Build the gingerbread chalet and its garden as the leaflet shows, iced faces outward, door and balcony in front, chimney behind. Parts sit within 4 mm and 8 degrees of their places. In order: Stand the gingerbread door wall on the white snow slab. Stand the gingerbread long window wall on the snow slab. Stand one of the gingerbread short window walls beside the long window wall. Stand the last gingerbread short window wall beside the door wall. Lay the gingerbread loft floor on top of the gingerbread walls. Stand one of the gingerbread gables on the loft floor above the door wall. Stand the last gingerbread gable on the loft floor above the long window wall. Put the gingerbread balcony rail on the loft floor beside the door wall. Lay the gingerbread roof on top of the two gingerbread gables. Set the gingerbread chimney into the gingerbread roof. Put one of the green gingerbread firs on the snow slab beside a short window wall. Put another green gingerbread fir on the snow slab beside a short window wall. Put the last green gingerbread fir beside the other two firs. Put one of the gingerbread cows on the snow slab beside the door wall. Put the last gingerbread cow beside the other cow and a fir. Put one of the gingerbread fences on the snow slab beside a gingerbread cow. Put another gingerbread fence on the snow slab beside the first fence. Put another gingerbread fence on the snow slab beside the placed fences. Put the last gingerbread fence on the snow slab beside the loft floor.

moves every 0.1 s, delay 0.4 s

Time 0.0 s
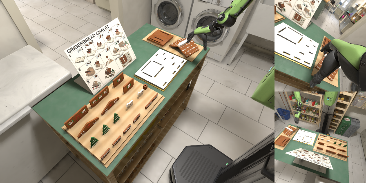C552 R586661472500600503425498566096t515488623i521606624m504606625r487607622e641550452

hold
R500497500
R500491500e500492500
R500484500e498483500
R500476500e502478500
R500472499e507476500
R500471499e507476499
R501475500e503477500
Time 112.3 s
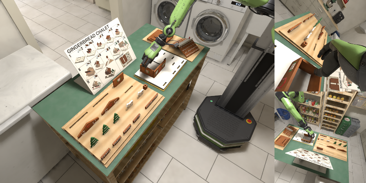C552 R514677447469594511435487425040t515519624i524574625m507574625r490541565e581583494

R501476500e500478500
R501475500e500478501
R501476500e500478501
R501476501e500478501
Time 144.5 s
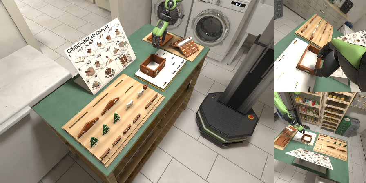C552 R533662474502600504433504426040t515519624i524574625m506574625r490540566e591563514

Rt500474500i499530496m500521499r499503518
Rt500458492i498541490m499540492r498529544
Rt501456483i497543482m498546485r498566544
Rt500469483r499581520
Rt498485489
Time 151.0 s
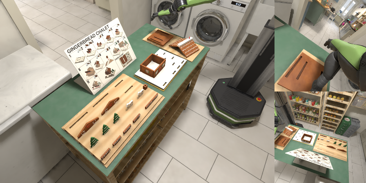C552 R540674548495600506420492560096t515463606i521629607m504630608r488630604e636610541

hold
hold
hold
hold
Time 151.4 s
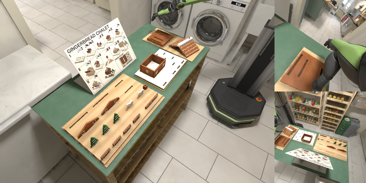C552 R541673548500600503422498562096t515463606i521629607m504630608r488630604e634606538

hold
R500502501
R500507501e499507500
R500515500e499516500
R500522499e500522500
R499527499e500522499
R499527500e500523499
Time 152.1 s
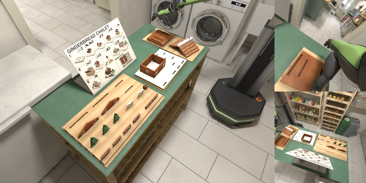C552 R541673548500600503422498562096t515463606i521629607m504630608r488630604e634606539

R500524500e500522500
R500522500e500522500
R499522500e500522500
R499521500e500522500
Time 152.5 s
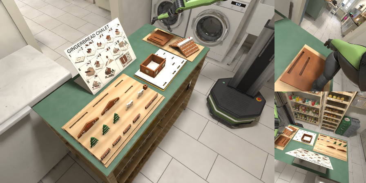C552 R541682548500600502422498562096t515463606i521629607m504630608r488630604e634614538

R499516499e500521501
R499508499e500512500
R500502500
hold
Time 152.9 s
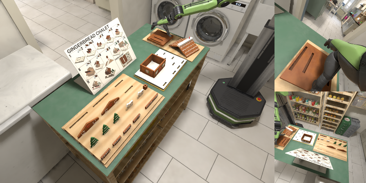C552 R541692548500600502422498562096t515463606i521629607m504630608r488630604e634624538

hold
hold
hold
hold
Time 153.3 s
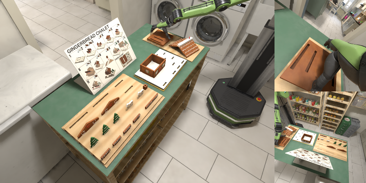C552 R541697548500600503422498562096t515463606i521629607m504630608r488630604e634630539

R501501500
R501502500
R500502500
R500503500e500503500
R500504500e499504500
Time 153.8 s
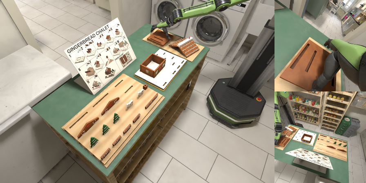C552 R541697548500600503422498562096t515463606i521629607m504630608r488630604e634630539

R500504500e499505500
R500503500e500504500
R500504500e500505500
R500505500e500505500
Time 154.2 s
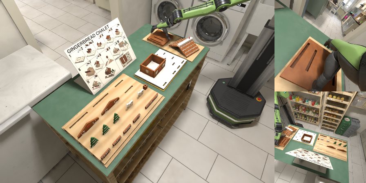C552 R541698548500600503422498562096t515463606i521629607m504630608r488630604e634631539

R500505500e500505500
R500504500e500504500
R500504500e500504500
R500505500e500505500
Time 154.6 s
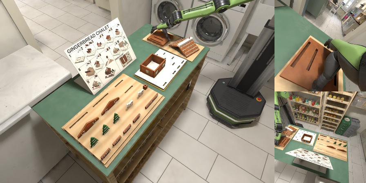C552 R541700548500600503422498562096t515463606i521629607m504630608r488630604e634633539

R500499500e500499500
Rt499501501
hold
hold
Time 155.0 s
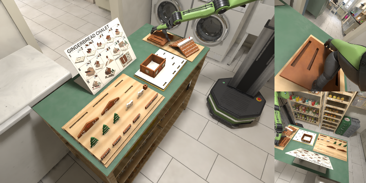C552 R541702548500600502422498562096t516463606i521629607m504630608r488630604e633634538

hold
R501503499
R501505499
hold
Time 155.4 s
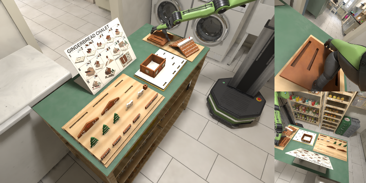C552 R541701548500600502422499562096t515464606i521629607m504630608r488630604e633634538

hold
hold
hold
R500503500t501500500
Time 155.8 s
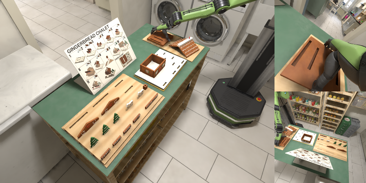C552 R541702548500600502422498562096t515464606i521629607m504630608r488630604e634634538

R500504500
R500505500e501506501
R500506500
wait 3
Rt500501501
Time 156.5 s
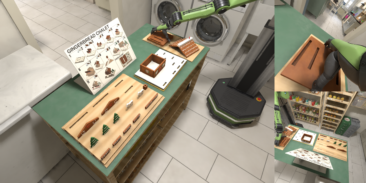C552 R541702548500600502422499562096t515463606i521630607m504630608r488630604e633634538

R500504500
R500503500
Rt501501501
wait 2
Rm500495505r500495504
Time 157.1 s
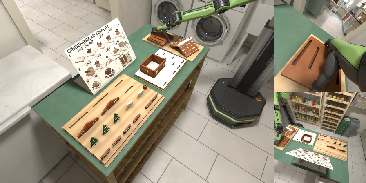C552 R541702547500600502422499562096t515463606i521630607m504630608r488630604e633634538

hold
Rm500495504r500496504
Rt500505504i500497502m500499499r500501500
Rr500501500
Rm500500499r500499500
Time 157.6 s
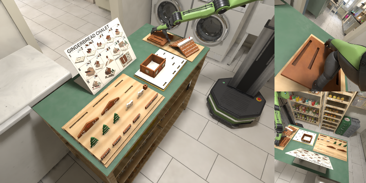C552 R541702547500600502422499562096t515463606i521630607m504629609r488630605e633634538

Rt500505504m500499500
Rr500498501
R501503500r500499500
R501502500
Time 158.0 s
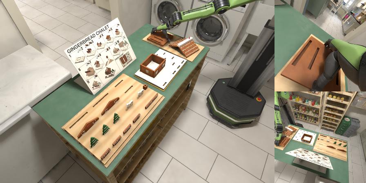C552 R541702547500600502422499562096t515464606i521629608m504628610r488629607e633634538

R500500500e502501502
R500499501e502499501
R501498500e502499502
R501498500
R500498500m500498501
hold
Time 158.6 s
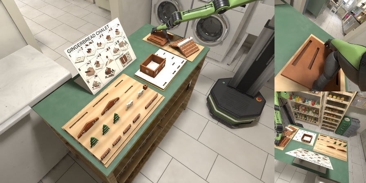C552 R541702547501600502422499562096t515464607i521629608m504628610r488628606e633634538

Rt500503502i500497502
Rm500498501
hold
Ri500498501
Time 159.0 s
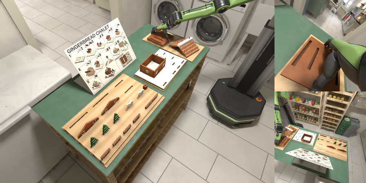C552 R541701547500600502422499562096t515465608i521628608m504628610r488628606e634633538

Rr500501500
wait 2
Rr500499500
Rt500502502
Rm500498501
Rr500501500
Ri500498502
hold
Rt500503502m500498501r500499500
Ri500497502m500497502r500499501
hold
R500499500
R500498500r500499501
R500497500e501498501
R500497500t499504503r500499501e501497500
Rr500499501e501499500
Ri500497501m500498501r500499501
